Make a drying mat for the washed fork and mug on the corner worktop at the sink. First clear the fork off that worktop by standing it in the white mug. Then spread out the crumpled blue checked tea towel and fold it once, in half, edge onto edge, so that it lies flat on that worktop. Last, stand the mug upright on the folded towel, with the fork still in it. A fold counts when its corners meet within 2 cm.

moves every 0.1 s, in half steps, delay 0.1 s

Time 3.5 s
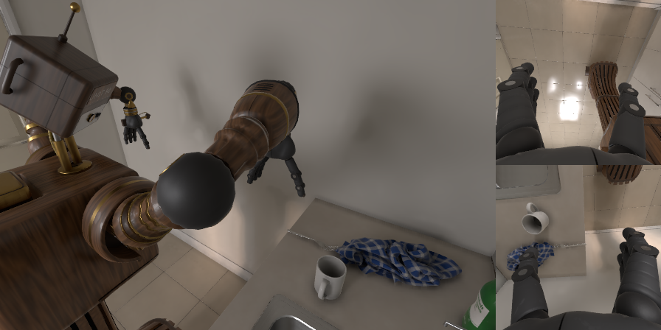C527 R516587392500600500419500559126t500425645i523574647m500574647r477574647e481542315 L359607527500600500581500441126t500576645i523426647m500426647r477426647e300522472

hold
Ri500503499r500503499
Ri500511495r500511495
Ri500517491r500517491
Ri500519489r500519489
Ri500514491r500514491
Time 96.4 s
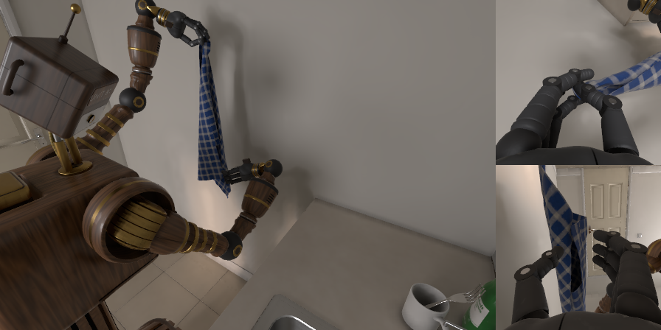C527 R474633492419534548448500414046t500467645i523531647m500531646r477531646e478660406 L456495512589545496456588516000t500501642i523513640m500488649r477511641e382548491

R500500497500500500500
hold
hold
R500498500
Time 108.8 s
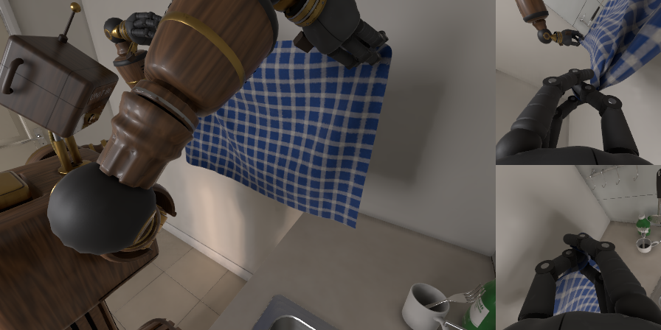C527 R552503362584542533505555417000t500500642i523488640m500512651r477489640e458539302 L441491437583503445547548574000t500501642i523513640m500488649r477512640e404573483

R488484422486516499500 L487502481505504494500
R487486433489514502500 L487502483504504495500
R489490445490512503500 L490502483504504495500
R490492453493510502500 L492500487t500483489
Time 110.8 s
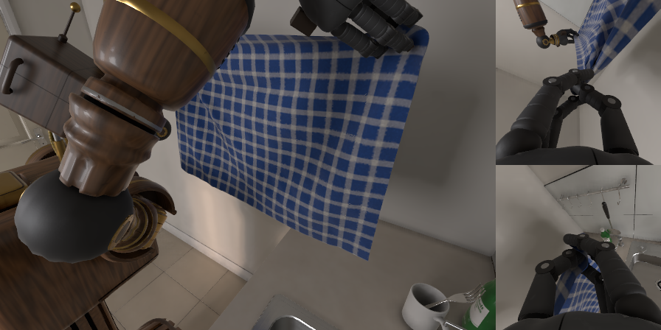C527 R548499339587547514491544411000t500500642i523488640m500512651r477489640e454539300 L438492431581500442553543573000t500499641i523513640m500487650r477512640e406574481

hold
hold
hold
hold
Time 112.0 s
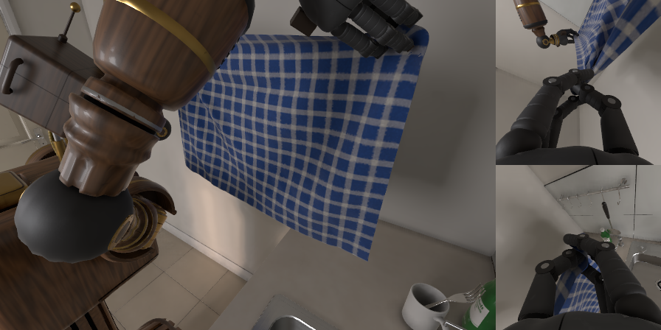C527 R548499339587547514491544411000t500500642i523488640m500512651r477489640e454539300 L438492431581500442553543573000t500499641i523513640m500487650r477512640e406574481

hold
hold
hold
hold
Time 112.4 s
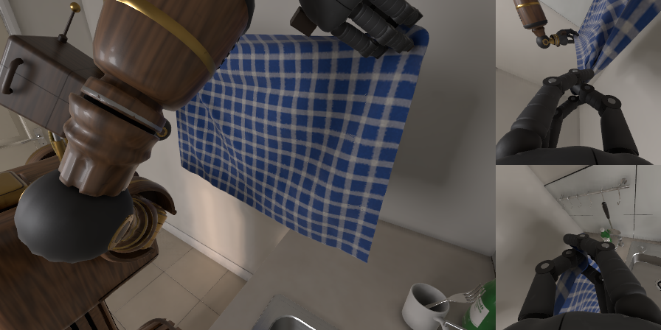C527 R548499339587547514491544411000t500500642i523488640m500512651r477489640e454539300 L438492431581500442553543573000t500499641i523513640m500487650r477512640e406574481

hold
hold
hold
hold
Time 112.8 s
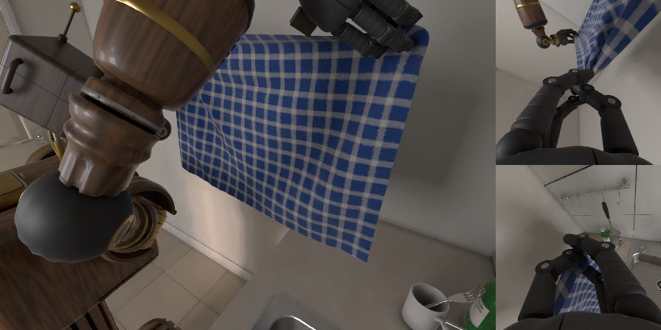C527 R548499339587547514491544411000t500500642i523488640m500512651r477489640e454539300 L438492431581500442553543573000t500499641i523513640m500487650r477512640e406574481

hold
hold
hold
hold
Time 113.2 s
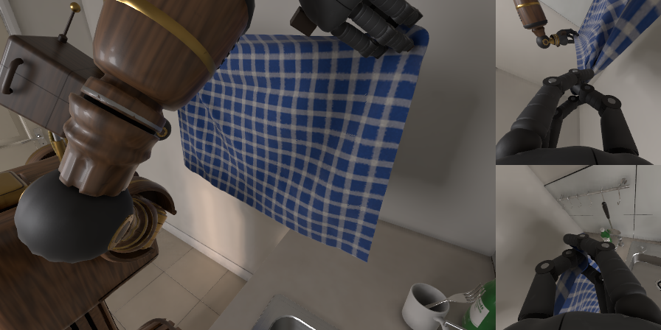C527 R548499339587547514491544411000t500500642i523488640m500512651r477489640e454539300 L438492431581500442553543573000t500499641i523513640m500487650r477512640e406574481

hold
hold
hold
hold
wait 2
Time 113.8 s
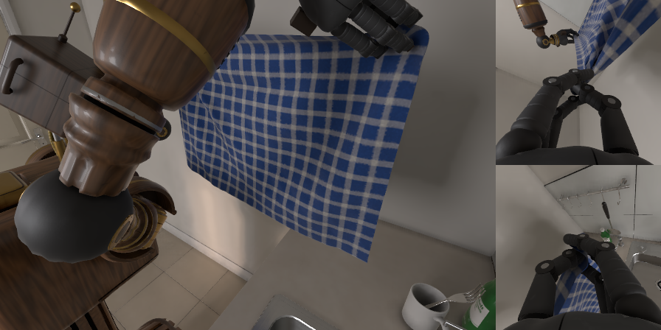C527 R548499339587547514491544411000t500500642i523488640m500512651r477489640e454539300 L438492431581500442553543573000t500499641i523513640m500487650r477512640e406574481

hold
hold
hold
hold
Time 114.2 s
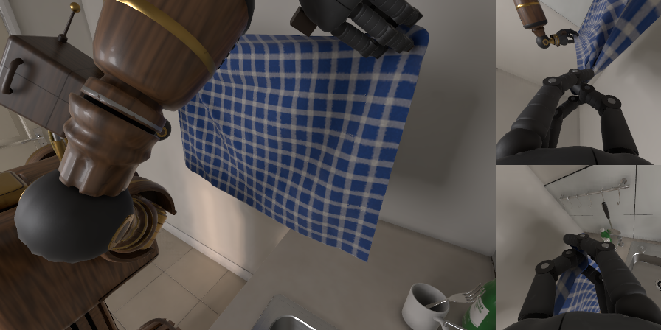C527 R548499339587547514491544411000t500500642i523488640m500512651r477489640e454539300 L438492431581500442553543573000t500499641i523513640m500487650r477512640e406574481

hold
hold
hold
hold
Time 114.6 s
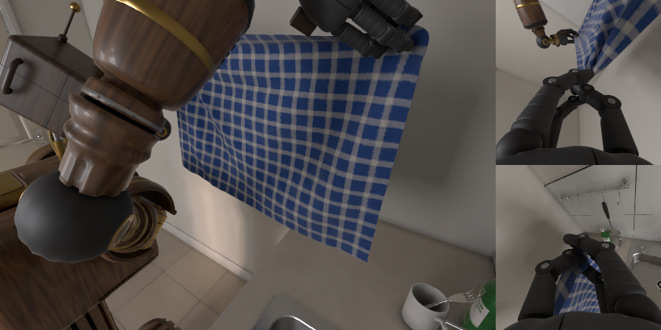C527 R548499339587547514491544411000t500500642i523488640m500512651r477489640e454539300 L438492431581500442553543573000t500499641i523513640m500487650r477512640e406574481

hold
hold
hold
R498502499 L498502499
R498508499e500510500 L498510499e500510500
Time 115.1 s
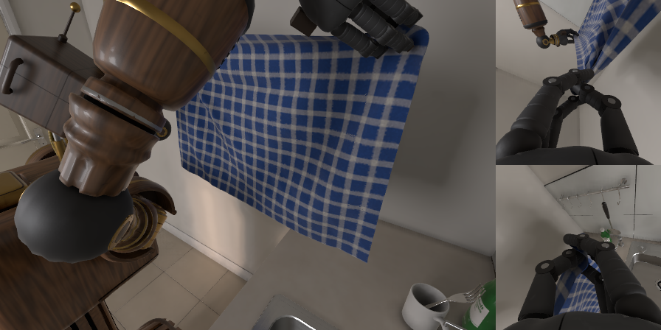C527 R547499339587547514491544411000t500500642i523488640m500512651r477489640e454539300 L438492431581500442553543573000t500499641i523513640m500487650r477512640e406574481

R500520500e499520502 L498520499e499520502
R500530500e499530502 L500530500e499530502
R500540500e501540498 L499538502e500540500
R500548500e505548494 L499548502e503548500
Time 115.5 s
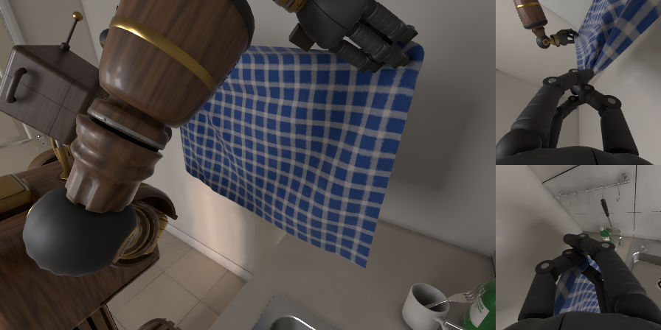C527 R548506339587547514491544411000t500500642i523488640m500512651r477489640e454546299 L437499431581500442553543573000t500499641i523513640m500487650r477512640e406581481

R500546500e504546495 L500548500e504548498
R500540497e501540498 L501540498e501542498
R498538499e500538500 L498538499e500538500
R497536500e499536502 L497536500e499536502
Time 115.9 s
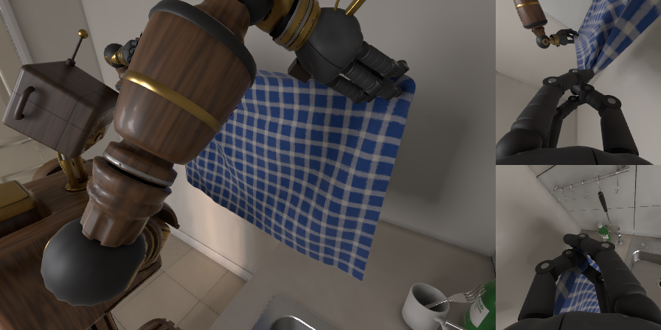C527 R548516339587547514490544411000t500500642i523488640m500512651r477489640e454556299 L438509431581500442553543573000t500499641i523513640m500487650r477512640e407591481

R499536502e499538502 L497536500e499536502
R500540500e500540500 L498538499e500538500
R501542498e501542498 L498540499e500542500
R501538498e499538502 L500538500e500538500
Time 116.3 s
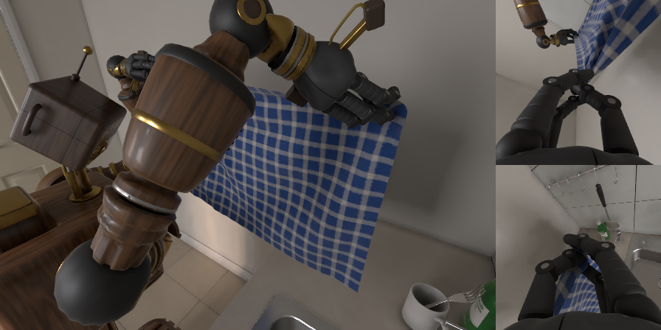C527 R548525339587547514491544411000t500500642i523488640m500512651r477489640e454565299 L438518431581500442553543573000t500499641i523513640m500487650r477512640e407600481

R498536499e499538502 L500538500e500538500
R497538500e500540500 L497538500e500540500
R497538500e500540500 L497538500e500540500
R500538500e499538502 L500538500e500538500
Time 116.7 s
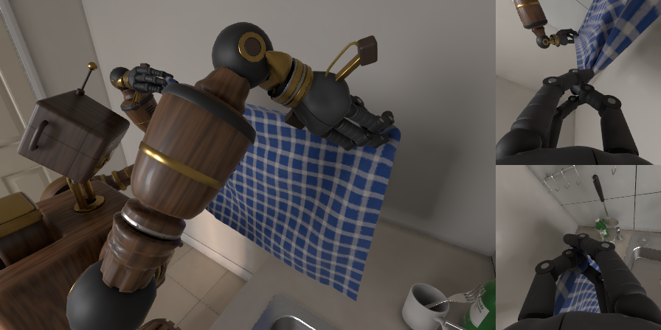C527 R547533339587547514491544411000t500500642i523488640m500512651r477489640e454573299 L437526431581500442553543573000t500499641i523513640m500487650r477512640e407609481

R500538500e499538502 L500538500e500538500
R500536500e499538502 L498536499e499536502
R500538500e499538502 L498538499e500538500
R498538499e499538502 L498538499e499538502
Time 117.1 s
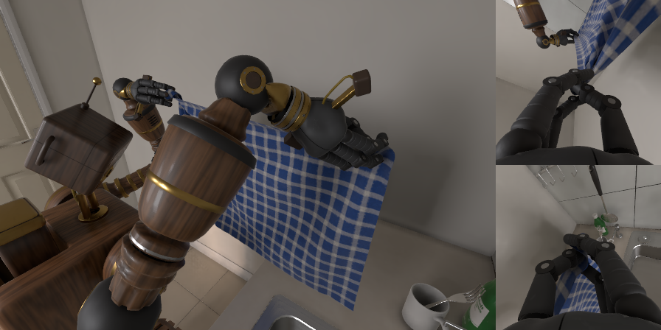C527 R548542339587547514491544411000t500500642i523488640m500512651r477489640e454582299 L438535431581500442553543573000t500499641i523513640m500487650r477512640e407618481

R498532499e496532505 L500532500e496532502
R500520500e495522506 L500522500e495522504
R500510500e498510506 L499510502
R498502499
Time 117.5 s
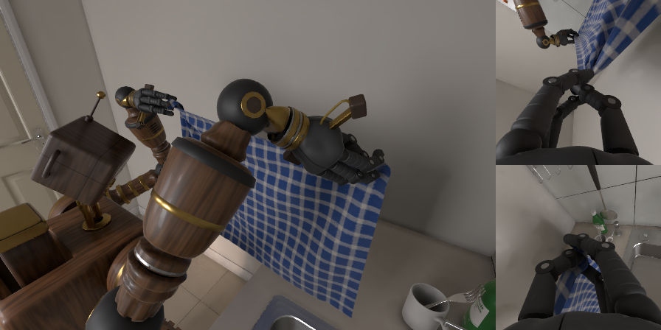C527 R548547339587547514490544411000t500500642i523488640m500512651r477489640e453587300 L438540431581500442553543573000t500499641i523513640m500487650r477512640e406623481

R498500499
hold
hold
hold
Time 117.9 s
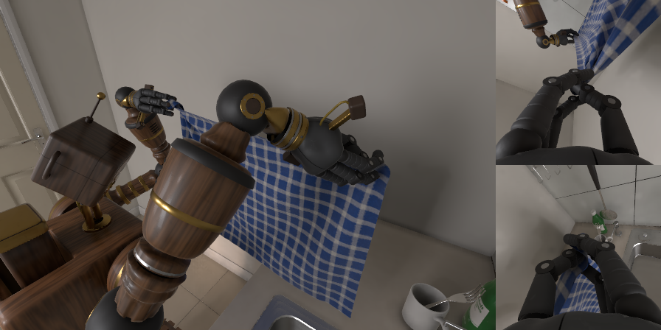C527 R548547339587547514491544411000t500500642i523488640m500512651r477489640e453587300 L438540431581500442553543573000t500499641i523513640m500487650r477512640e406623481

hold
hold
hold
hold
hold
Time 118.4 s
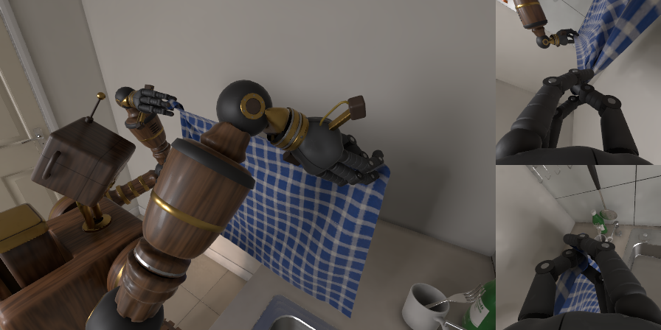C527 R548547339587547514491544411000t500500642i523488640m500512651r477489640e453587300 L438540431581500442553543573000t500499641i523513640m500487650r477512640e406623481

hold
R500500500 L499502502
R505504504499498502500 L507514510
R511510508498496503500 L518532523500502500500
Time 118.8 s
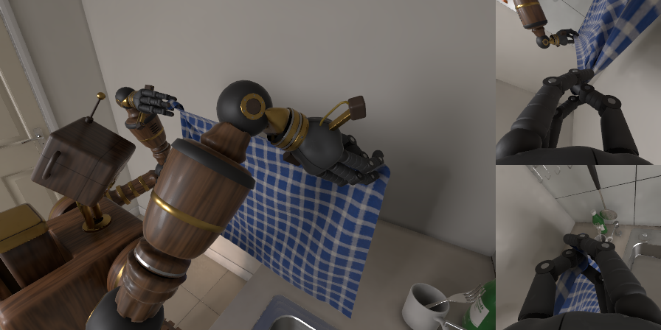C527 R548548339587547514491544411000t500500642i523488640m500512651r477489640e454587300 L438542432581500442553543573000t500499641i523513640m500487650r477512640e406625481

R518522523496494505500 L533560546498502503500
R522534538495492506500 L547586571495500504500
R527548554493490510500 L559608593492500504500
R532556565492490511500 L567624601492500507500
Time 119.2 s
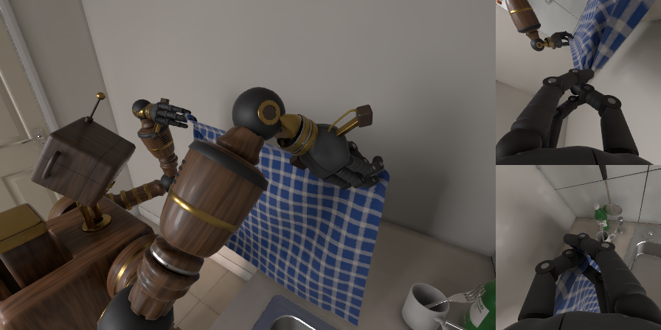C527 R553555347583553518494540409000t500500642i523488640m500512651r477489640e459588302 L448560446581499441552547571000t500499641i523513640m500487650r477512640e409646482

R539560566493488510500 L574626599492500507500
R548562563493488510500 L580616591491500509500
R556566559493488510500 L579602578491500509500
R562566558492488507500 L577590571492500507500
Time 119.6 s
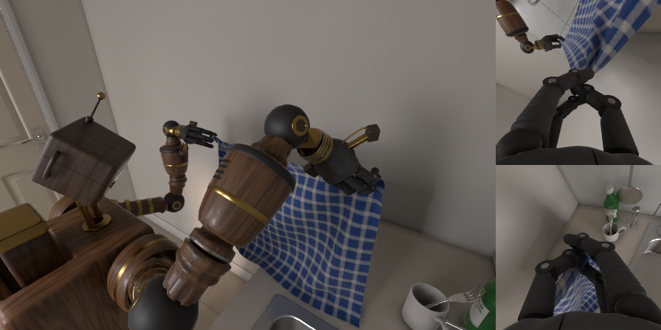C527 R563570362577560522499534406000t500501642i523488640m500512651r477489640e468589306 L466586467580500441550554568000t500499641i523513640m500487650r477512640e407668480

R571568559494490505500 L576578565491498506500
R578570559494490505500 L575568560490498507500
R585570557493488502500 L575562553491500509500
R589572555496490499500 L576558545491500509500
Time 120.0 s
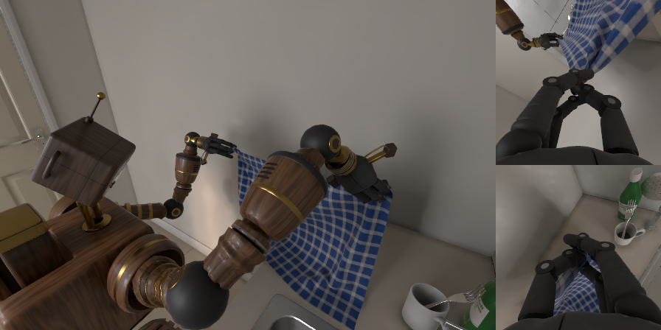C527 R580586375573564524506529405000t500501642i523488640m500512651r477489640e479590315 L483602480580500440547562563000t500499641i523513640m500487650r477512640e405674479

R588574552497490498500 L570558539491498506500
R583574549497490498500 L566562536491498506500
R576572545498492496500 L560570534490498507500
R569572545496492495500 L554576532490498507500
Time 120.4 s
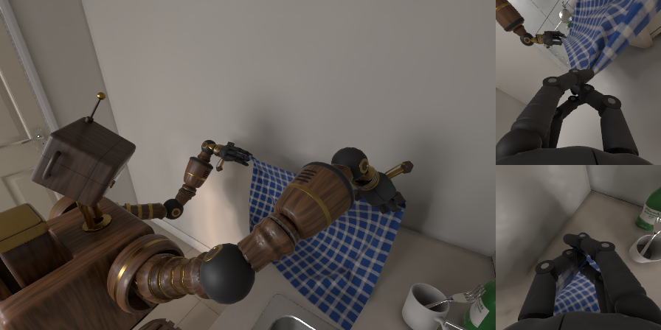C527 R599603387571564528513526404000t500501642i523488640m500512651r477489640e489591325 L498617488580500441543569558000t500499641i523513640m500487650r477512640e405674479

R564574542495490494500 L552584528492498507500
R563574539495490494500 L549586524492498507500
R565574533495490494500 L550578517490500507500
R569574528493492492500 L551568512490500507500
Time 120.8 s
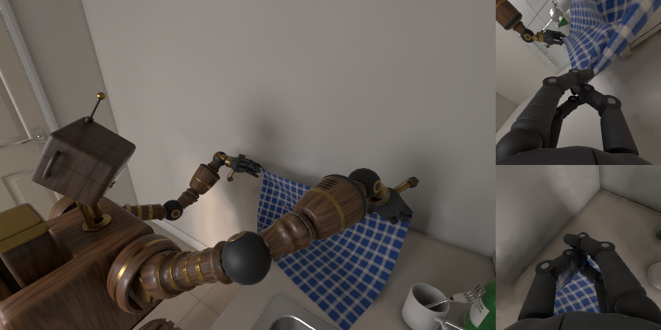C527 R614620396571563530521521405000t500501642i523488640m500512651r477489640e498595337 L510636494580500441540575553000t500499641i523513640m500487650r477512640e404675479

R571572522494494488500 L550550502492498507500
R570572519495496486500 L546532494492498507500
R563570519495496486500 L538522496490500507500
R552568523495496486500 L529518501490500507500
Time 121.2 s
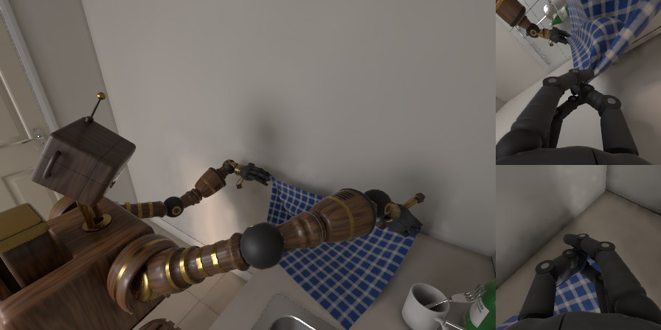C527 R629637400575559530526515405000t500501642i523488640m500512651r477489640e506601350 L520645494580500441536580548000t500498641i523513640m500487650r477512640e407669480

R539568528495496486500t500517489 L517514507492498507500
R529564531495494489500 L510510507492500507500
R523554527496494492500 L506506505494500505500
R516544522498496493500 L503504502494500505500
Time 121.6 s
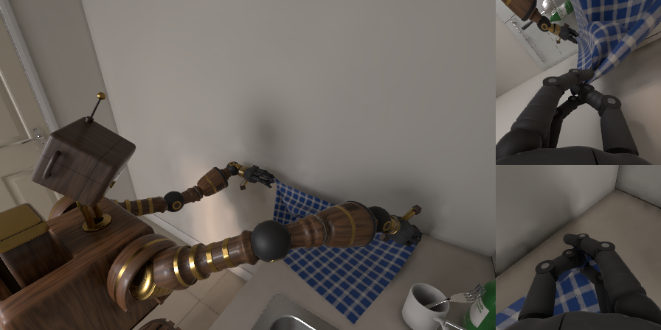C527 R637651406578554531531509405000t500501642i523488640m500512651r477489640e511609360 L523647495581500441531585543000t500498641i523513640m500487650r477512640e407663481

R509530514498496493500
R504516508 L497498500499500502500
R500504503500498497500
hold
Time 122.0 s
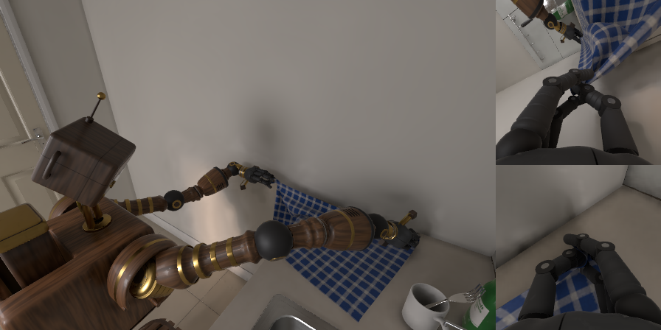C527 R638656409579552532533507406000t500501642i523488640m500512651r477489640e512611362 L523648495581500441530586541000t500498641i523513640m500487650r477512640e407663481

L500500500
hold
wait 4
L500498500498500499500
hold
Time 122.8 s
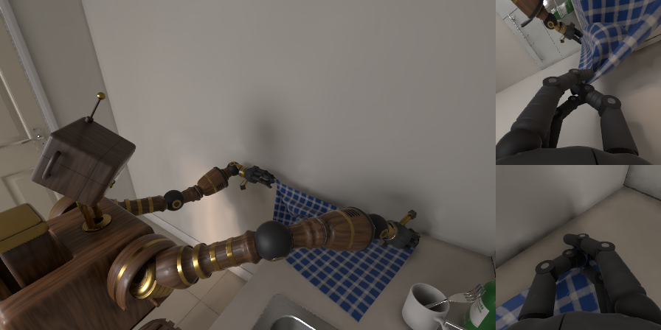C527 R638656409579552532533507406000t500501642i523488640m500512651r477489640e512611362 L523648495581500441530586541000t500498641i523513640m500487650r477512640e407663481

hold
hold
hold
R499500504 L499502502500498500500
R502500511 L500508507500494500500
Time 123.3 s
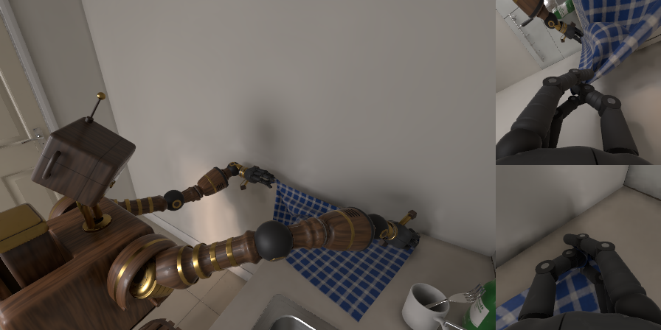C527 R638656409579552532533507406000t500501642i523488640m500512651r477489640e512611363 L523648495581500441530586541000t500498641i523513640m500487650r477512640e407664481

R503498520 L499514514500492500500
R504496528 L500518520500488500500
R505496531 L501522523500486500500
R506498529 L500522520500488500500
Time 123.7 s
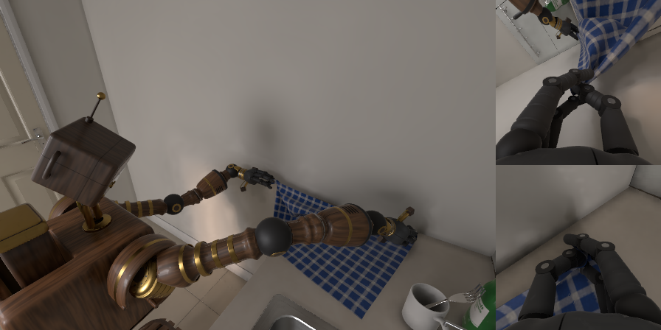C527 R639656415579552532533507406000t500501642i523488640m500512651r477489640e512613369 L524652500586500448526586543000t500498641i523513640m500487650r477512640e406670480

R505498521 L501516516500490500500
R502498514t500516489i500501500m500474488 L501510508500494500500
Rt500506495i500509504m500483492r500509503
Rt500486501i500525506m500503496r500521505
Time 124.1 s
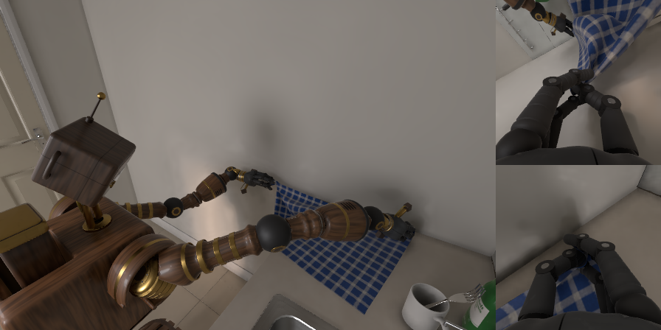C527 R640656418579552532533507406000t500501641i523490640m500512651r477490641e513614373 L524655502588500453524586544000t500498641i523513640m500486650r477512640e405672479

Rt500474503i500529506m500516498r500534506
Rt500470504i500530504m500514497r500527504
Rt500475503i500521502m500514498r500519502
Rt500487501m500506498r500511500
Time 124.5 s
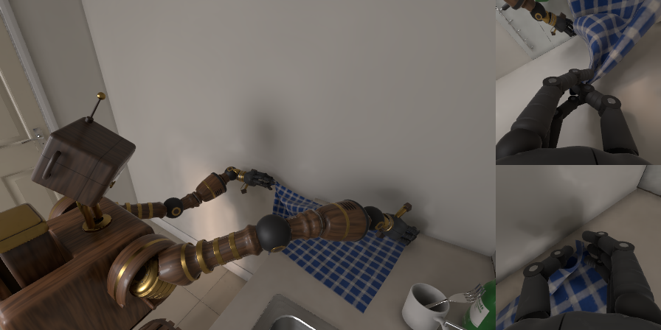C527 R640656418579552532533507406031t500476645i523522647m500525647r477520646e513614373 L524655502588500453524586544000t500498641i523513640m500486650r477512640e405672479

Rt500495500m500502499r500507500
hold
Rt500501500
R498496499t500497500i500504499m500504500r500505500
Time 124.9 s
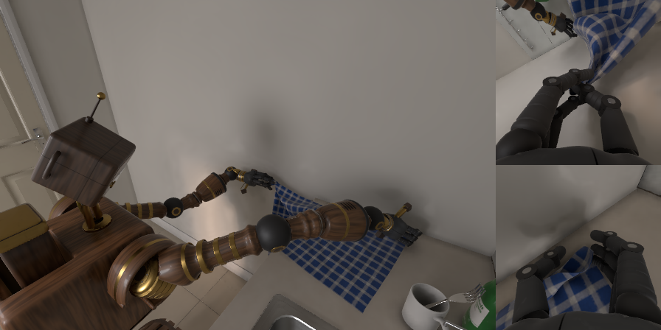C527 R640656418579552532533507406039t500471645i523527647m500527646r477527646e513614373 L524655502588500453524586544000t500498641i523513640m500486650r477512640e405672479

R497490498
R491478496i500503500
R484460491
R478446489 L497498500
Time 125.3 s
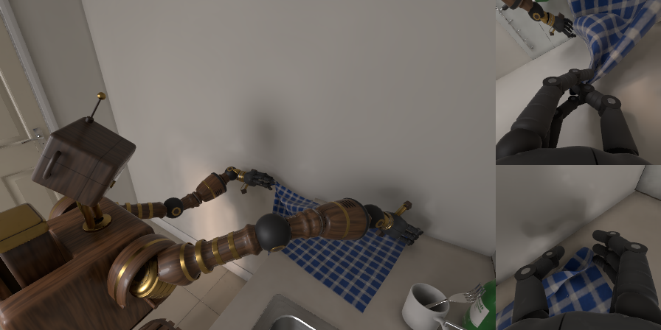C527 R638651417580552532533507406045t500468645i523531647m500531646r477531646e511610370 L524655502588500452524586544000t500498641i523513640m500486650r477512640e405672479

R477440488
R477440488
R481456491499500502500 L500500500
R489474495
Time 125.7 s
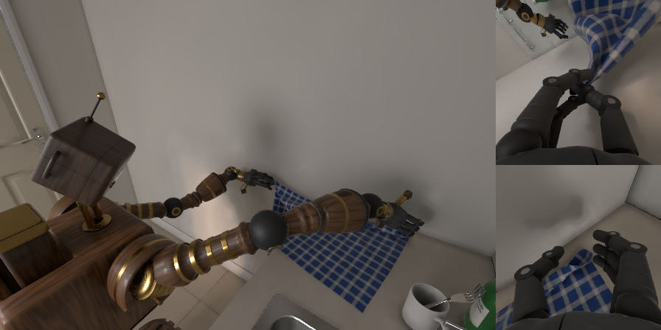C527 R633639414579552532533507406045t500468645i523531647m500531646r477531646e508603363 L524655502588500452524586544000t500498641i523513640m500486650r477512640e405672480

R496488499
hold
hold
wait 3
R500498500503500500500
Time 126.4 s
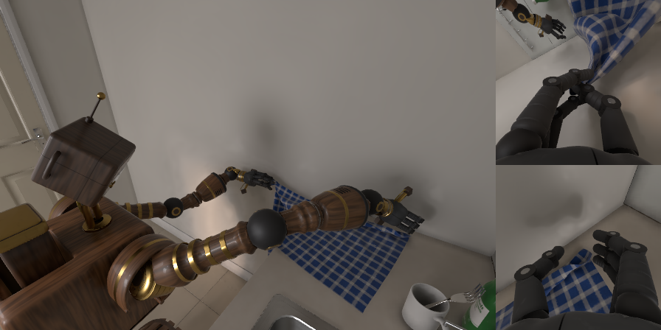C527 R633638414579552532533507406045t500468645i523531647m500531646r477531646e508602363 L524655502588500453524586544000t500498641i523513640m500486650r477512640e405672479

R499496502506500499500
R498492506509502501500
R497488510516504502500
R497486515522504501500
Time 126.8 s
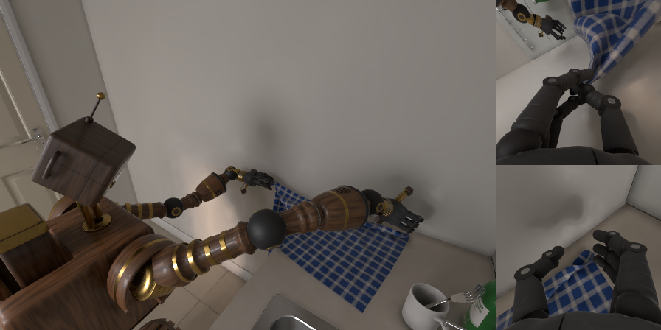C527 R633636416579550534532514406045t500468645i523531647m500531646r477531646e507602363 L524655502588500453524586544000t500498641i523513640m500486650r477512640e405672479

R495482516526506502500
R497476518532508504500
R497472520538508506500
R496468522542508506500
